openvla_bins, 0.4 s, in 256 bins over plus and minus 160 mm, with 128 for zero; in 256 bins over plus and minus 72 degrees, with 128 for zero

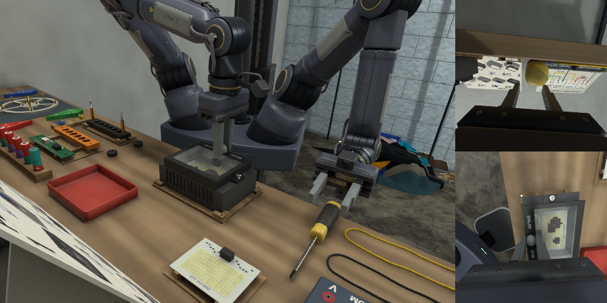R -11 -11 657, -5 90 43, -62 31 -72, 19. L 178 87 537, -56 43 -71, 83 27 -49, 46. Base. Camera 1163, 5 -90 -43

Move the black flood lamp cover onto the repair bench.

128 127 128 128 128 128 0 128 125 127 128 128 128 107 128 128 128
